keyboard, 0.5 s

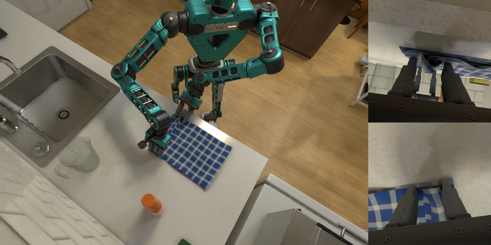R -89 909 318, -14 96 -23, -85 1 53, 39. L 18 905 483, -48 58 -66, 81 0 -59, 41. Camera 933, 3 89 45, 100 -4 0

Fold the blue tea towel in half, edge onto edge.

R> a10 w7 L> a10 w7 e1
